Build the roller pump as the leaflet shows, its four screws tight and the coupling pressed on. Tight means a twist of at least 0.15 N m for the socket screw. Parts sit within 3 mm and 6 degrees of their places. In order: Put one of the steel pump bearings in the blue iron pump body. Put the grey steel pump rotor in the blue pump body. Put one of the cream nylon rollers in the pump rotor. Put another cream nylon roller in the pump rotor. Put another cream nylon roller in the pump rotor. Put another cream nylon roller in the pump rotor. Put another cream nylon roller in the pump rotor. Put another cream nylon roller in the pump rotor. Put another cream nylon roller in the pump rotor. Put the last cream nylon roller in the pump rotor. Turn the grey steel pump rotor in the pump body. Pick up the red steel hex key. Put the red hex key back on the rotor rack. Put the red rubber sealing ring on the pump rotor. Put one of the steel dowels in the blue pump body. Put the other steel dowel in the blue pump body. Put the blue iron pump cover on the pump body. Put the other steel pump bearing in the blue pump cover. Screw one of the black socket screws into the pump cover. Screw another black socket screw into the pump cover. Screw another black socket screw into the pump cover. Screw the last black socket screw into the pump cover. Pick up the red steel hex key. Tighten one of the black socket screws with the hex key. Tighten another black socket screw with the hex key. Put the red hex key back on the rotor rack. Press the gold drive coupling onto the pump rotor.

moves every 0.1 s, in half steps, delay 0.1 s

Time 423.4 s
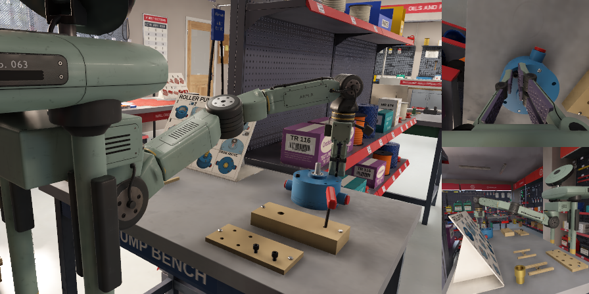C513 R590570501500600501460501408009e504530480

R501504498500574500500e499500504
R499504498500590500500
R499504498499602502500
R499504498499606502500
R499504498499608502500e499504502
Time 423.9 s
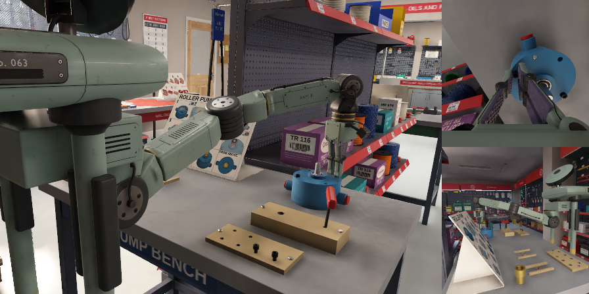C513 R590570501500600501408501462009e504531481

R499504498499608502500
R499504498499608502500
R499504498499608502500e499504502
R499504498500608500500
R499504498500608500500
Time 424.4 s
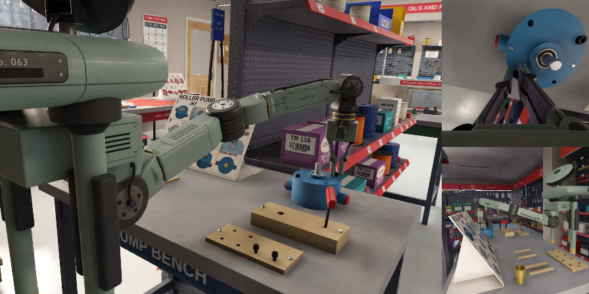C513 R590570501501600501417500556009e504532481

R499504498499608502500e502506501
R499504498499610502500
R499504498499608502500
R499504498499608502500e499504502
R499504498499608502500
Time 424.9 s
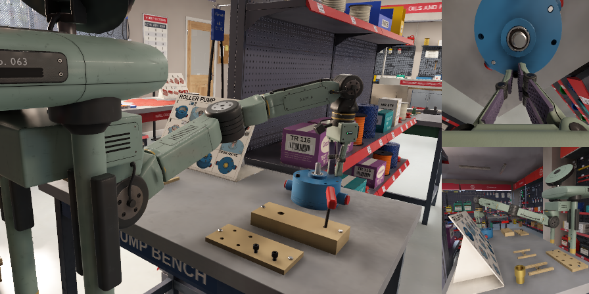C513 R590570501501600500500500600009e505533482

R498504499500610500500
R498504499500610500500e499504502
R498504499499610502500
R499504498499608502500
R498504499499608502500e499502504
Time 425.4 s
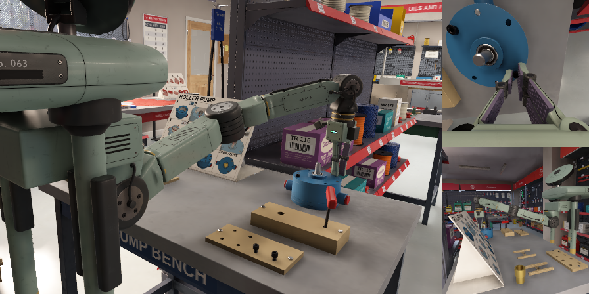C513 R590570501500600500584499555009e505535482

R498504499500608500500
R498504499500608500500
R498504499499610502500e502504499
R498504499499610502500
R498504499499606502500
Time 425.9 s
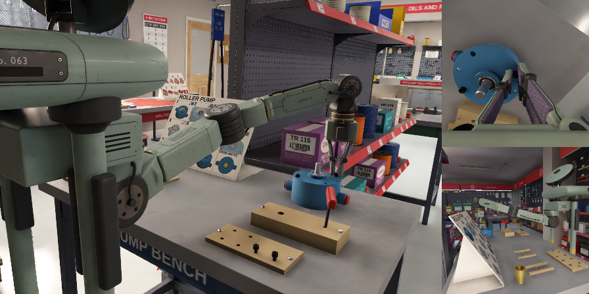C513 R590570501501600500592499460009e505535482

R498504499499596502500
R498504499499584502500e500500500
R498504499499566502500
R498504499500546500500
R498504499500524500500
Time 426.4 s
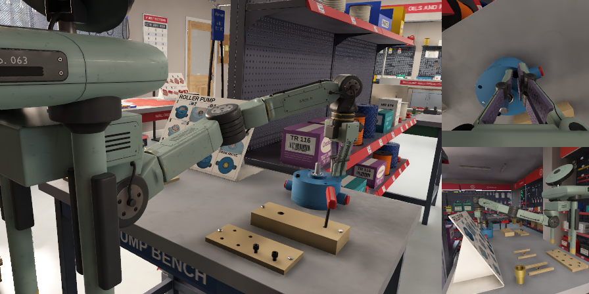C513 R590570501501600500540500408009e505536482

hold
R498504499499502502500
hold
hold
R498504499499500502514
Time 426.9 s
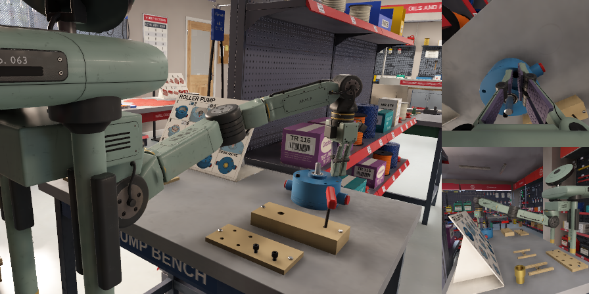C513 R590570501501600500533500406009e505536482

hold
R498504499499500502505
R500504500500500500500
hold
hold
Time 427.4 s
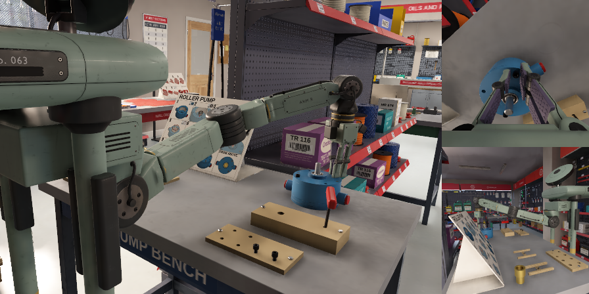C513 R589570501500600500533500406015e505536482

R500500500500500500503
hold
hold
hold
R501500498500484500500
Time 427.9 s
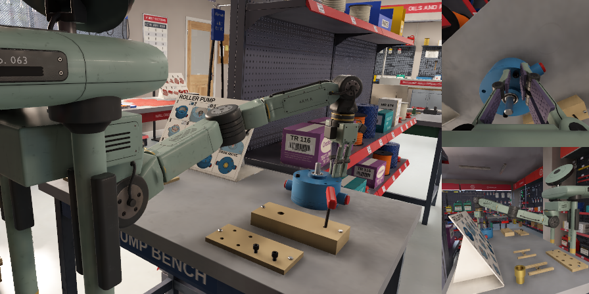C513 R589570501500600500533500406018e505536482

R500500500500466500500
R500500500500446500500
R500500500500430500500e499494496
R500500500500414500500
R500498500500402500500
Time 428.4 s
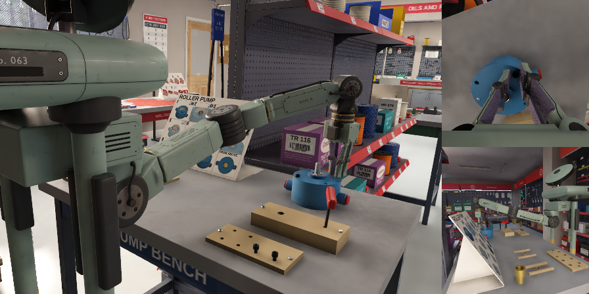C513 R590570501500600500571500430018e505535482

R500500500500398500500e498496501
R500502500500394500500
R499500498500394500500
R499500498498394499500e498496499
R501500498500396500500
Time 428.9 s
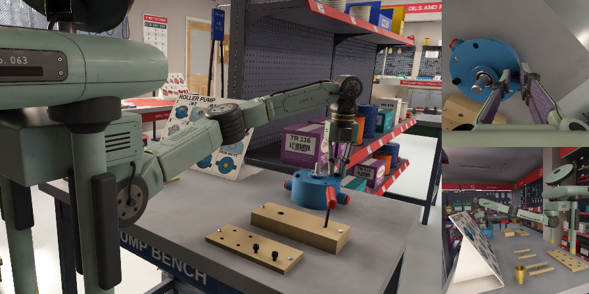C513 R590570501500600500599500517018e505535482

R500498500500396500500
R502500499500398500500e498496499
R500502500500396500500
R500500500500396500500
R500500500500396500500e499496498
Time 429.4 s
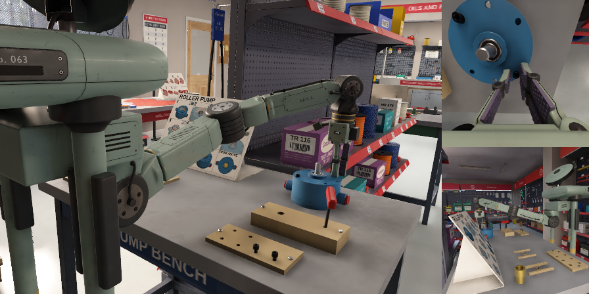C513 R590570501500600500542500591018e505534482

R502500501500398500500
R501498498501398498500
R500500500501396498500e499494498
R499500502500394500500
R502498501498394499500
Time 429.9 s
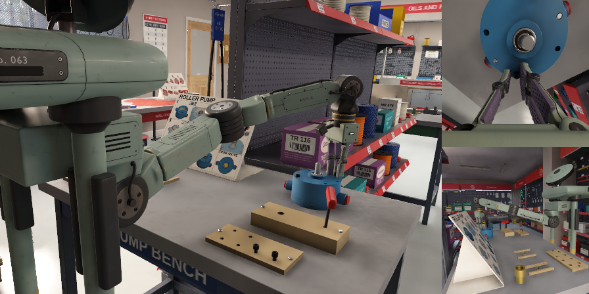C513 R590570501500600501450499586018e505533481

R502498501498398499500e500494500
R499502502500396500500
R499500502500394500500
R499502502500394500500e499496498
R499500502500396500500
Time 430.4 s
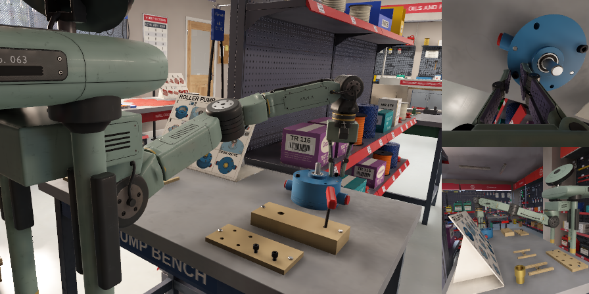C513 R590570501500600500400500508018e505532481

R500500500500396500500
R502500501501398498500e499494498
R501502502501396498500
R499500502500396500500
R498498499498406499500e499492498
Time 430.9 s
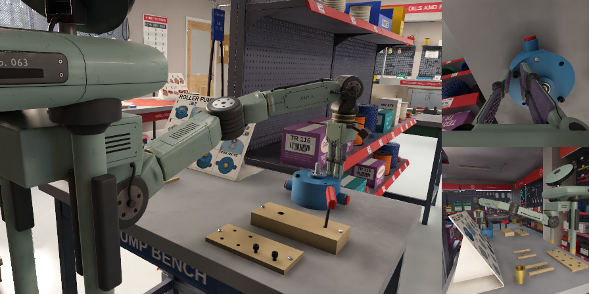C513 R590570502500600501436501423018e505531480

R501498498500420500500
R500498500500438500500
R500502500500456500500
R500502500500478500500
hold
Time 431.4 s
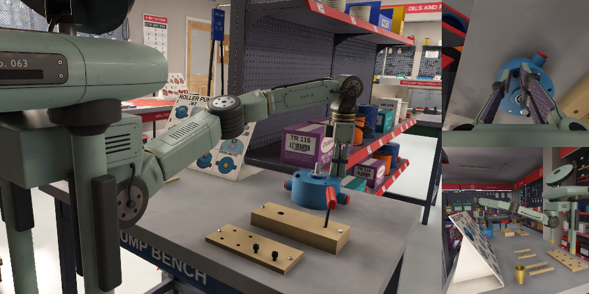C513 R590570501500600500490500401018e504530480

hold
R500500500500500500500
hold
R500500500500500500482
hold
hold
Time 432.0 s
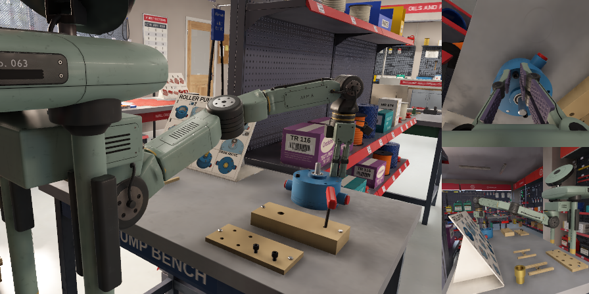C513 R590570501500600500491500400012e504530480

hold
hold
hold
hold
hold
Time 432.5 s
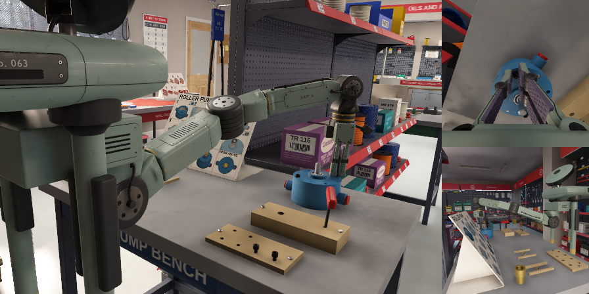C513 R590570501500600500491500400011e505530480

R500500500500516500500
R500500500500532500500
R500500500500552500500e498498501
R500500500500572500500
R500500500500588500500
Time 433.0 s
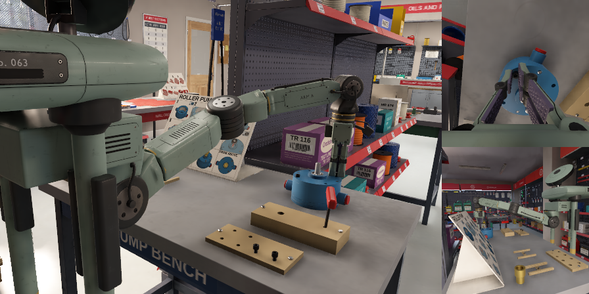C513 R590570501500600500456500410011e504530480

R500500500500598500500
R500500500500604500500e500502500
R501500498500604500500
R501500498500604500500
R501500498500606500500e499502504
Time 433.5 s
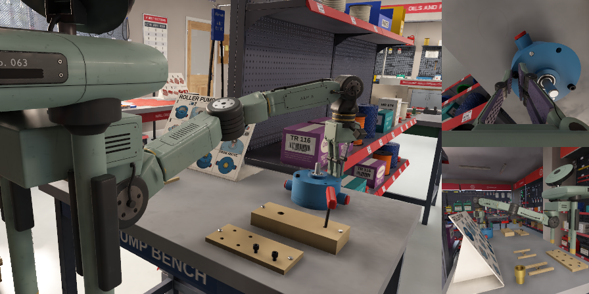C513 R590570501500600500402500483011e505532481

R499500498500604500500
R499500498500604500500
R499500498500604500500e500504500
R499500498500604500500
R501500498500604500500
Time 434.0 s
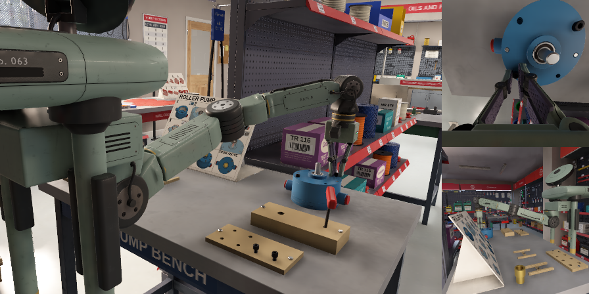C513 R590570501501600500429500570010e504533481

R501500498500604500500e502502501
R499500498500604500500
R499500498500604500500
R499500498500604500500e500502500
R499500498500606500500
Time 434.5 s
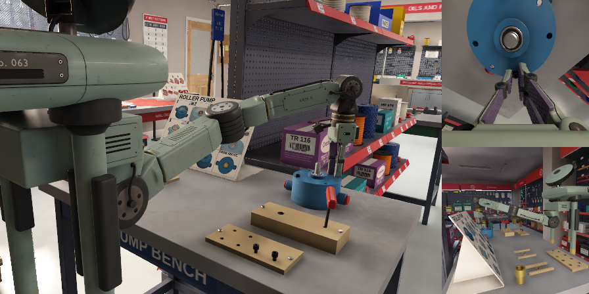C513 R590570501501600500517500599010e504534482

R499500498502606501500
R499500498499606502500e501502502
R498500499499604502500
R498500499500606500500
R498502499500602500500e500502500
